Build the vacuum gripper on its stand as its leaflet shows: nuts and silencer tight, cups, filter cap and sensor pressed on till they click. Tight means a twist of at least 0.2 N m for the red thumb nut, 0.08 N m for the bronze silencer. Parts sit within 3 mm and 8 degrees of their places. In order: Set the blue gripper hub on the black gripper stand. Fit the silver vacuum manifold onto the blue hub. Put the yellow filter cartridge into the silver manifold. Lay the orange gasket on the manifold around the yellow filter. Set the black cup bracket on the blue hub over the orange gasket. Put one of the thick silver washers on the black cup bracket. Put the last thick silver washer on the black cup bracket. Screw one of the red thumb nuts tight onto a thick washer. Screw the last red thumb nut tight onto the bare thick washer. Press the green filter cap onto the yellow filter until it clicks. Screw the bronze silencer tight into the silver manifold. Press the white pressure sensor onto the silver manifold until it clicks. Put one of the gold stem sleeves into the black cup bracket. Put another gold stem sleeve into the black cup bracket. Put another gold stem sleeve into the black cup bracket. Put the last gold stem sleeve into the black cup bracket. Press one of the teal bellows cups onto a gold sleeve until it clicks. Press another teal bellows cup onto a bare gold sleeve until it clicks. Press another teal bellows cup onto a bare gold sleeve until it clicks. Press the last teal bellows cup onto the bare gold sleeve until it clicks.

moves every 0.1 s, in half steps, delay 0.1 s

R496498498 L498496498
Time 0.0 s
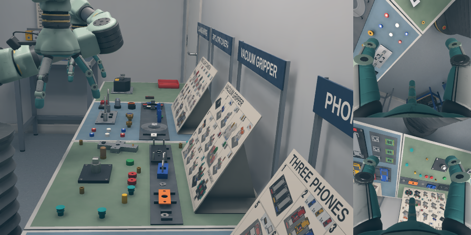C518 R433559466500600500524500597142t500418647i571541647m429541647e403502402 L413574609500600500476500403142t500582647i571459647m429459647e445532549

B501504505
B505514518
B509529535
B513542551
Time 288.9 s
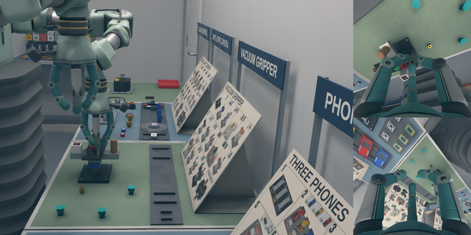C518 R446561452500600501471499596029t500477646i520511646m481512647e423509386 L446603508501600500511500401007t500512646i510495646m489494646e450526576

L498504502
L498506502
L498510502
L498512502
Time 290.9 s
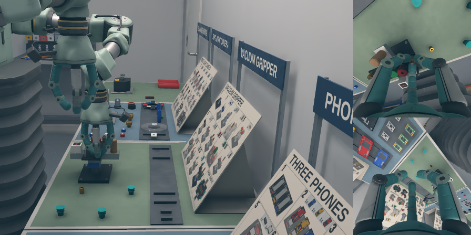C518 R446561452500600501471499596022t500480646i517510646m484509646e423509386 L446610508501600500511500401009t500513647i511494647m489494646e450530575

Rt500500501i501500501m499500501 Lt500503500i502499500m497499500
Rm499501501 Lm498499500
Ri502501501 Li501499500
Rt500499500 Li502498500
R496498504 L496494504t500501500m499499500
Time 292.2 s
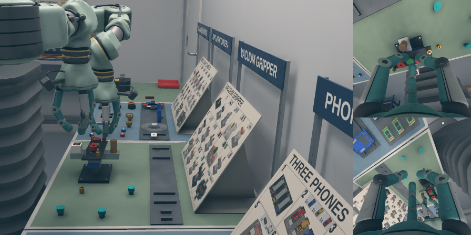C518 R443581468500600500435500576024t500480647i517510646m483510647e437519398 L450598526501600500532500405017t500517647i514492647m485492646e446522594

R479604583500390498500 L533498644500442500500
R479602581500390500500e558542593 L533500644500440500500
R479604583500390500500 L533500644500438500500
R479608583500392500500 L533500644500436500500
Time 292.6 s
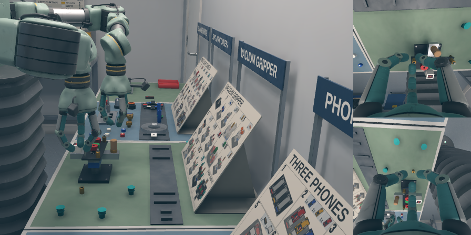C518 R440598481500600500404500526024t500480647i517510646m483510647e447527412 L456598548500600500560499420017t500517647i514492647m485492646e437522614

R481612579500400500500 L533500644502436500500
R484612569500414500500 L533500644502438500500
R487600549502436500500 L533500644502442500500
R490582529502458498500 L533498642500446500500
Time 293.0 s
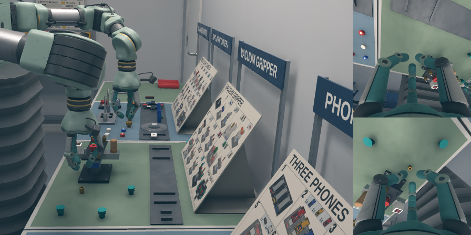C518 R437617493499600499403499474024t500480647i517510646m483510647e452535427 L462598574500600500585500447017t500517647i514492647m485492646e425523628

R493552512 L532498638500452500500
R496526502 L530498630500458500500
L525498613502470500500
R498500498500500500500 L519498589502480500500
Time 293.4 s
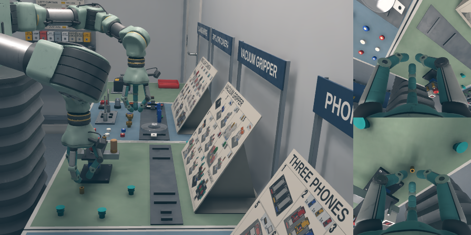C518 R437622494500600500405500468024t500480647i517510646m483510647e452540430 L467598592500600500594500466017t500517647i514492647m485492646e415523637

L511498555
L506496528
hold
R498498496
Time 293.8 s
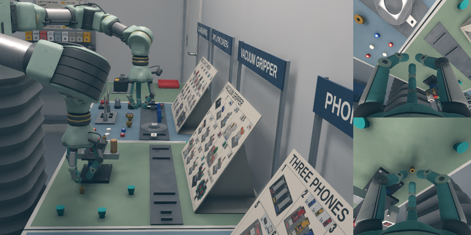C518 R437622494500600500405500468024t500480647i517510646m483510647e452540430 L468598599500600500595500470017t500517647i514492647m485492646e413523639

hold
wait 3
R500498496 L498496494
hold
hold
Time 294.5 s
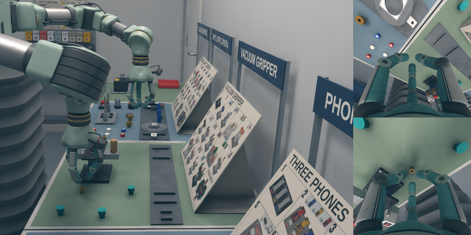C518 R437622494500600500405500468024t500480647i517510646m483510647e452540430 L468598599500600500595500470017t500517647i514492647m485492646e413523639

R498498496
hold
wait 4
R498512498
R498524498
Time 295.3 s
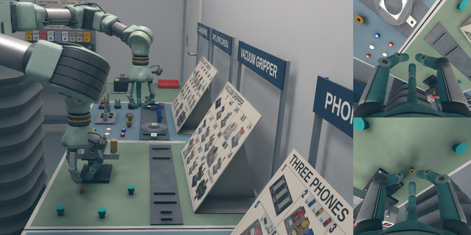C518 R437622493500600500405500468024t500480647i517510646m483510647e452540429 L468598599500600500595500470017t500517647i514492647m485492646e413523639

R498538500
R498542500502500500500
R498536500
R498528498
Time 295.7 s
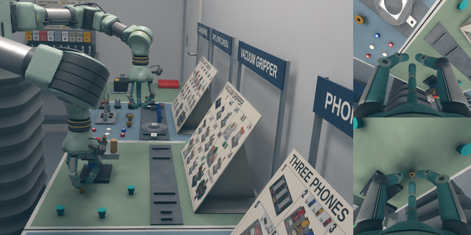C518 R437628494500600500405500468024t500480647i517510646m483510647e451545430 L468598599500600500595500470017t500517647i514492647m485492646e413523639

R498516496
hold
R498502498
hold
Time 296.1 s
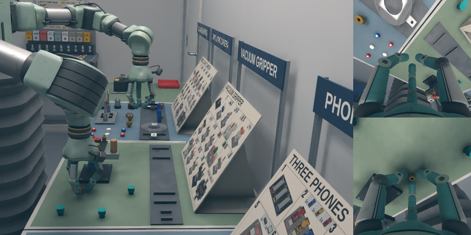C518 R437631494500600500405500468024t500480647i517510646m483510647e451546430 L468598599500600500595500470017t500517647i514492647m485492646e413523639

hold
hold
Rt500505500i496498500m504497500
hold
Rt500505500i496498500m505497500
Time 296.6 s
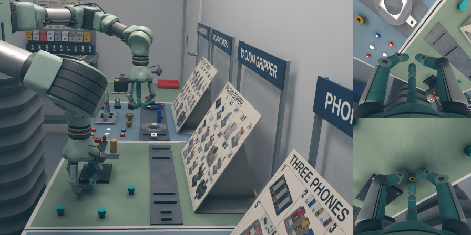C518 R437631494500600500405500468017t500484647i515509647m486508647e451546430 L468598599500600500595500470017t500517647i514492647m485492646e413523639

Rt500505500i496498500m505497500
Rt500505500i496498500m505497500
Rt500505500i496498500m505497500
Rt500502499i498499499m503498498
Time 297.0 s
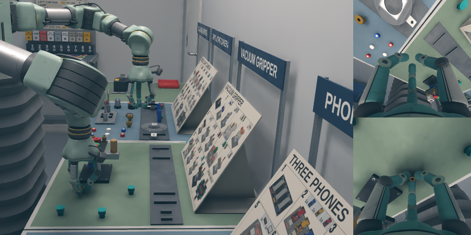C518 R437631494500600500405500468009t500488648i512507647m489506648e451546430 L468598599500600500595500470017t500517647i514492647m485492646e413523639

Rt500506497i493496496m508495495
Rt500510494i488493492m513493491
Rt500511494i486492492m514492491
R498486498i487492492e504486502
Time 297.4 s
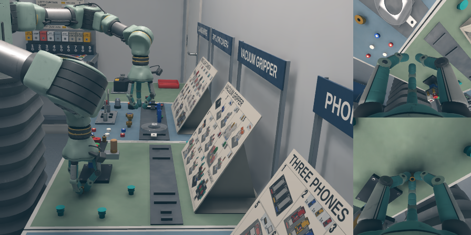C518 R437631494500600500405500468007t500489646i511506646m491506646e451546430 L468598599500600500595500470017t500517647i514492647m485492646e413523639

R498466498m512492492
R498434500500496500500
R498404506500492500500
R497384518500488500500
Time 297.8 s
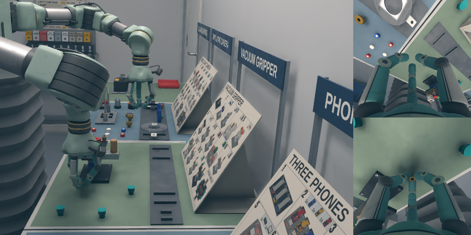C518 R437624494500600500406500467007t500489646i511506646m491506646e452540430 L469598599500600500595500470017t500517647i514492647m485492646e413523639

R496374534500486500500
R495378552500484500500
R494390568500484500500
R496422566500488500500
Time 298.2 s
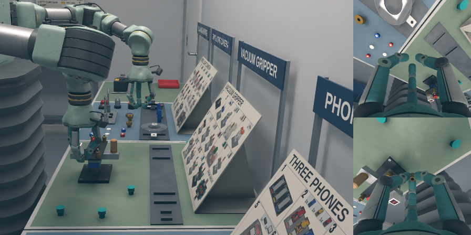C518 R437605501500600500408500460007t500489646i511506646m491506646e456528436 L468598599500600500595500470017t500517647i514492647m485492646e413523639

R495464552500492500500
R496496530
hold
hold
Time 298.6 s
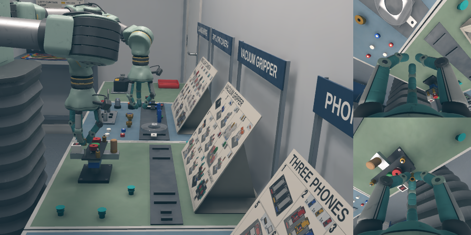C518 R437601508500600500410500457007t500489646i511506646m491506646e457525443 L468598599500600500595500470017t500517647i514492647m485492646e413523639

hold
hold
R498498500
L498498498
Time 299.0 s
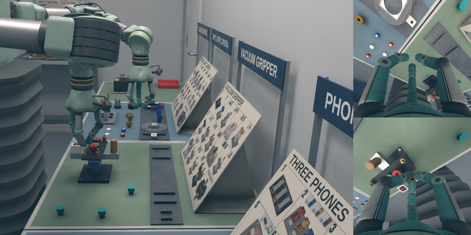C518 R437601508500600500410500457007t500489646i511506646m491506646e457526443 L468598599500600500595500470017t500517647i514492647m485492646e413523639

hold
hold
Rm511492493
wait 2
R498500498 L498496498
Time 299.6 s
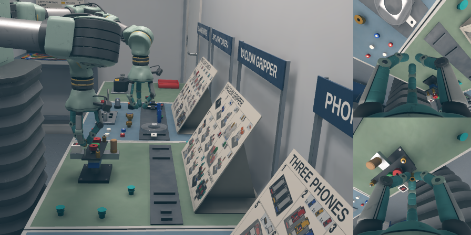C518 R437601508500600500410500457007t500489646i511506646m491505646e457526443 L469598598500600500595500470017t500517647i514492647m485492646e413523639

R498504498
R498508500
R498510498
R498512498
R498514498
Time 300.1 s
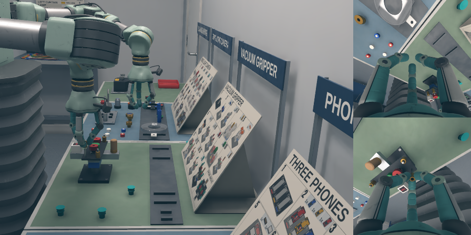C518 R437603508500600500410500457007t500489646i511506646m491505646e457527443 L469598599500600500595500470017t500517647i514492647m485492646e413523639

R498514498
R498514498
R498514498
R498514498
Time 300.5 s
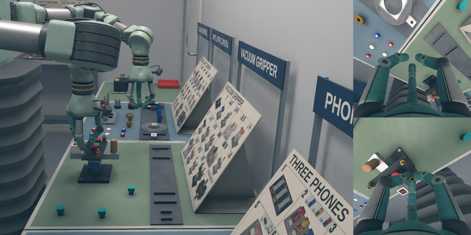C518 R437605508500600500410500457007t500489646i511506646m491505646e457529443 L469598599500600500595500470017t500517647i514492647m485492646e413523639

R498514498
R498514496
R498514496
R498514496
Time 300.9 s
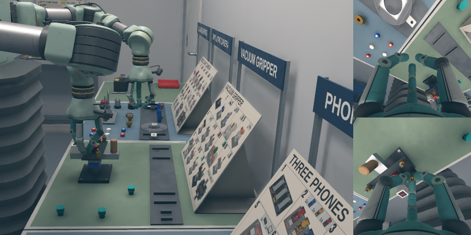C518 R437608508500600500410500457007t500489646i511506646m491505646e457531444 L469598599500600500595500470017t500517647i514492647m485492646e413523639

R498510498
hold
hold
hold
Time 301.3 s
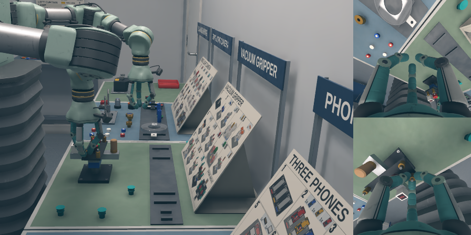C518 R437610508500600500410500457007t500489646i511506646m491505646e457532444 L469598599500600500595500470017t500517647i514492647m485492646e413523639

Rt500510495i490493494m509493495
Rt500504498i496497498m504497498
Rt500499500i501500500m499500500
Rt500498500i502501500m499501500
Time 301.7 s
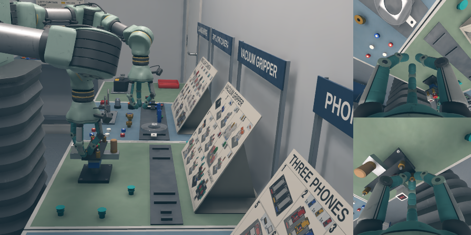C518 R437610508500600500410500457010t500487647i512507646m489506647e457532444 L469598599500600500595500470017t500517647i514492647m485492646e413523639

Rt500497500i502502500m498501500
Rt500497500i502502500m497502500
Ri502501500
Ri501500500
R498496496t500499500m498501500e500494502
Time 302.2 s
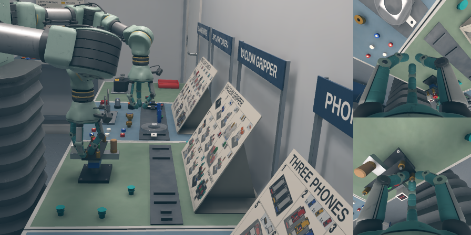C518 R437610508500600500410500457016t500484647i515508646m487508647e457532444 L469598599500600500595500470017t500517647i514492647m485492646e413523639

R498478496e502478498
R498454492
R494444462
R487454423
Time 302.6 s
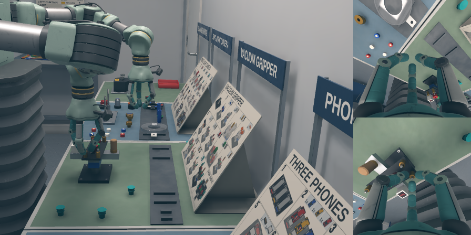C518 R437604506500600500410501456018t500483647i515508646m485508647e457527443 L469598599500600500595500470017t500517647i514492647m485492646e413522639

R481484385498502500500
R478516363
R477538353498504502500
R475552353500504502500
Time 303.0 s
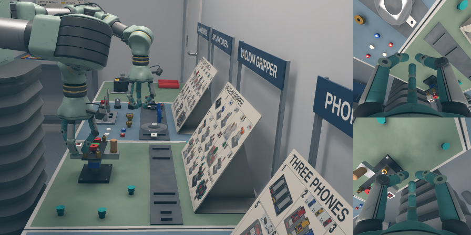C518 R434606486500600500409500458018t500483647i515508646m485508647e452526424 L469598598500600500595500470017t500517647i514492647m485492646e413523639

R476560359
R476568369500504500500
R482570399e439530409
R488568435
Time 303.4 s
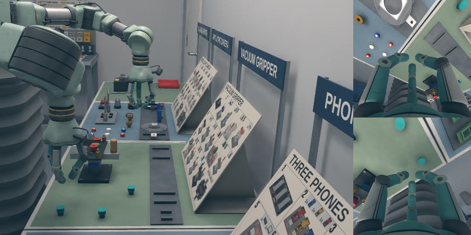C518 R431616467500600500409500460018t500483647i515508646m485508647e441531403 L468598598500600500595500470017t500517647i514492647m485492646e413523639

R494552466
hold
hold
hold
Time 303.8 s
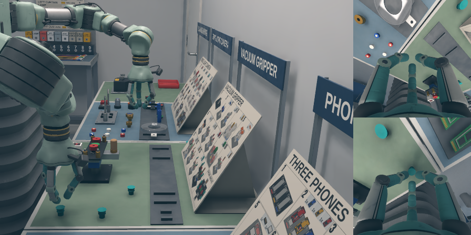C518 R431622464500600500409500460018t500483647i515508646m485508647e438534400 L469598598500600500595500470017t500517647i514492647m485492646e413523639

hold
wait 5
R498498500
R498498502
hold
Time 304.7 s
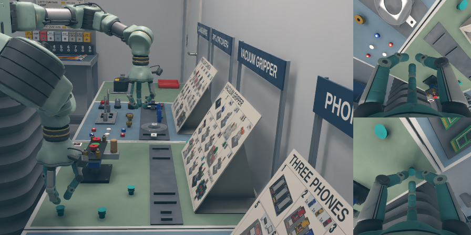C518 R431622464500600500409500460018t500483647i515508646m485508647e438534401 L469598598500600500595500470017t500517647i514492647m485492646e413523639

hold
hold
hold
R498512500t500493500i506503500m494503500
R496524500500502500500
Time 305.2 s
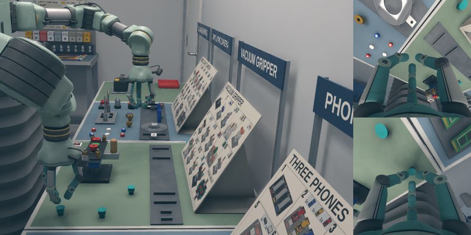C518 R431622464500600500409500460020t500482647i516509646m484509647e438535401 L469598598500600500595500470017t500517647i514492647m485492646e413523639

R496538500i505503500
R498542500
R498538500
R498530500
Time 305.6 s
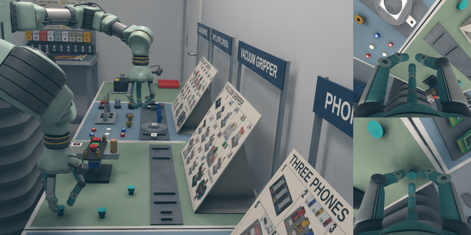C518 R431628465500600500408499460031t500476647i520511646m480511647e438539402 L469598598500600500595500470017t500517647i514492647m485492646e413523639

R498518498
hold
hold
hold
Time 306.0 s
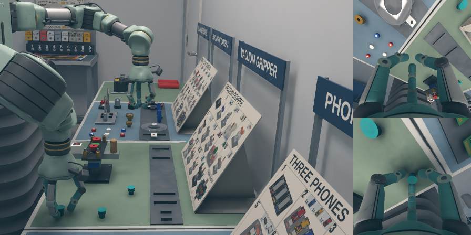C518 R431631465500600500408500460031t500476647i521512646m479511647e438541402 L469598598500600500595500470017t500517647i514492647m485492646e413523639

hold
Rt500506500i496498500m505498500
hold
Rt500506500i496498500m505497500
Rt500506500i496498500m505497500
Rt500506500i496498500m505497500
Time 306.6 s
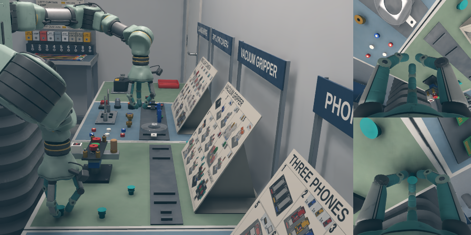C518 R431631465500600500408500460019t500484647i516509646m485509647e438541402 L469598598500600500595500470017t500517647i514492647m485492646e413523639

Rt500506500i496498500m505497500
Rt500503499i497498499m504498498
Rt500505496i493496496m508496495
Rt500509495i489494494m511493493
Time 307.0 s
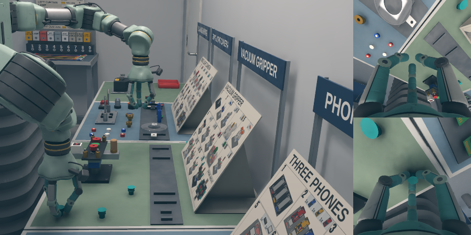C518 R431631465500600500408500460016t500486648i515509647m486508648e438541402 L469598598500600500595500470017t500517647i514492647m485492646e413523639

Rt500509495i489494494m511493493
R499490510
R502476528
R505454556500496500500
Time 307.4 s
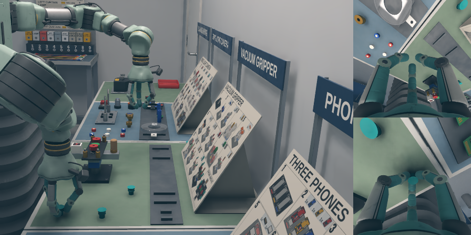C518 R431630465500600500408500460014t500486646i515508646m487507646e439541403 L469598598500600500595500470017t500517647i514492647m485492646e413523639

R509432582500492500500e557464577
R512414601500488500500
R513406613500484500500
R513402617500482500500
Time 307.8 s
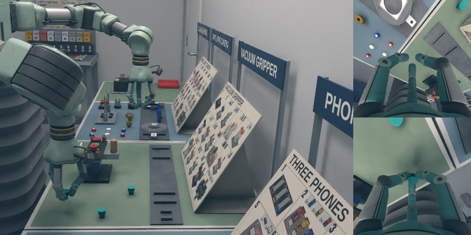C518 R433619480500600500410500456014t500486646i515508646m487507646e448535416 L469598598500600500595500470017t500517647i514492647m485492646e413523639

R513402619500480500500
R513404617500480500500
R513410615500482500500
R512434599500486500500
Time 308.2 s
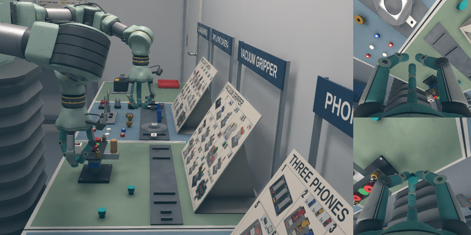C518 R435604498500600500415500447014t500486646i515508646m487507646e455525434 L469598599500600500595500470017t500517647i514492647m485492646e413523639

R506470574
R503498544
Ri489494494m510495495
R500506504
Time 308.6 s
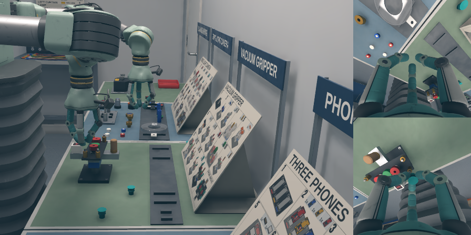C518 R436601508500600499417499444014t500486646i515508646m487507646e457524444 L469598599500600500595500470017t500517647i514492647m485492646e413523639

hold
hold
hold
hold
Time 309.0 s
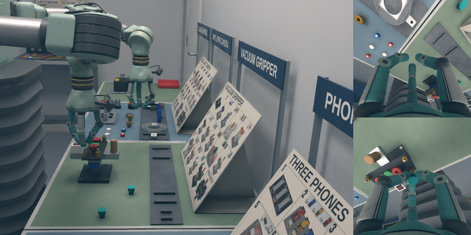C518 R437601508500600499417500444014t500486646i514508646m487508646e457524444 L469598598500600500595500470017t500517647i514492647m485492646e413523639

hold
hold
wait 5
R498500498498500500500
R500502500494500502500
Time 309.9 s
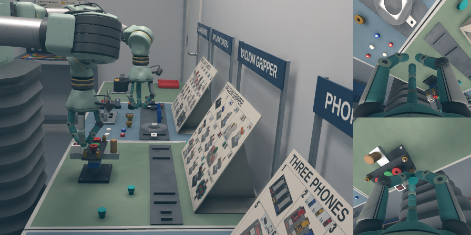C518 R437601508500600499417500444014t500486646i514508646m487508646e457524444 L469598599500600500595500470017t500517647i514492647m485492646e413523639

R502506502490500503500
R502508502
R500508500
R498506498
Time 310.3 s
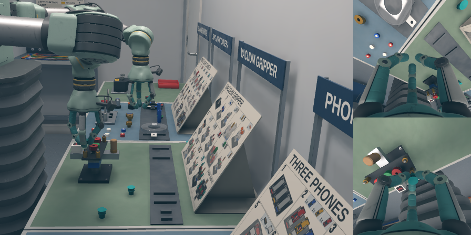C518 R437603509499600495417496444014t500486646i514508646m487508646e458524447 L469598599500600500595500470017t500517647i514492647m485492646e413523639

R498508498
R498510498
R498512498
R498512498
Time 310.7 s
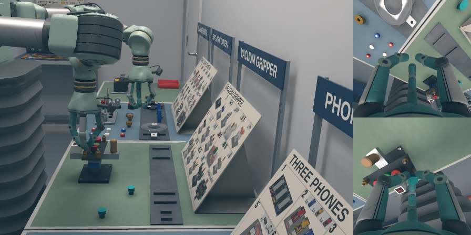C518 R437604509498600495417496444014t500486646i514508646m487508646e458525447 L469598598500600500595500470017t500517647i514492647m485492646e413523639

R498510498
hold
R498496498
hold
